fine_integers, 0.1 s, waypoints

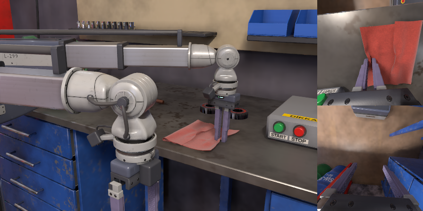R 729 36 913, 0 0 -100, 0 100 0, 80. L 677 489 913, -3 0 -100, -100 2 3, 11. Camera 1035 -325 1279, -56 78 -29, 81 58 -1
72874,3577,91295,12,-31412,7,8000,67685,48884,91296,21878,-22316,-335,1092

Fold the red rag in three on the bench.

72828,3580,91329,12,-31414,4,8000,67573,48942,91275,21699,-22351,-406,621
